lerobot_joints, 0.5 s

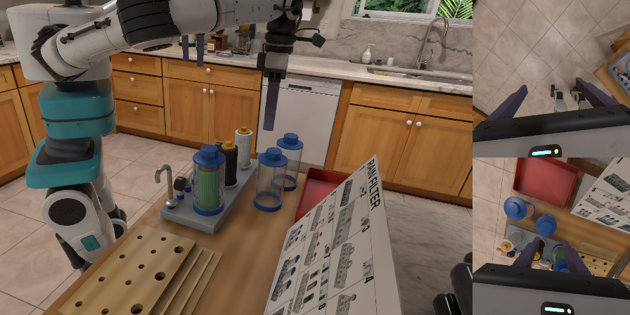R joints 122 54 -116 78 108 -95 51, 503 -395 270, -1 0 -100, -50 -87 0, 62. L joints 118 48 -101 97 -70 98 -120, 460 252 295, 0 0 -100, 21 -98 0, 128. Torso joints 397. Base. Camera 163 -1021 536, 33 82 -47, 93 -35 5
{"right_j1.pos": 122.0, "right_j2.pos": 54.5, "right_j3.pos": -115.6, "right_j4.pos": 78.3, "right_j5.pos": 107.9, "right_j6.pos": -95.5, "right_j7.pos": 50.6, "right_grip.pos": 48, "left_j1.pos": 118.5, "left_j2.pos": 48.2, "left_j3.pos": -101.0, "left_j4.pos": 96.5, "left_j5.pos": -70.3, "left_j6.pos": 98.0, "left_j7.pos": -120.1, "left_grip.pos": 100, "t1.pos": 397.2, "forward.pos": 0.0, "left.pos": 0.0, "turn_left.pos": 0.0}

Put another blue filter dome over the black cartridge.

{"right_j1.pos": 113.5, "right_j2.pos": 51.3, "right_j3.pos": -116.8, "right_j4.pos": 75.0, "right_j5.pos": 106.5, "right_j6.pos": -86.1, "right_j7.pos": 39.1, "right_grip.pos": 48, "left_j1.pos": 118.5, "left_j2.pos": 48.3, "left_j3.pos": -101.0, "left_j4.pos": 96.5, "left_j5.pos": -70.3, "left_j6.pos": 98.0, "left_j7.pos": -120.2, "left_grip.pos": 100, "t1.pos": 397.4, "forward.pos": -0.3, "left.pos": 0.0, "turn_left.pos": 0.0}
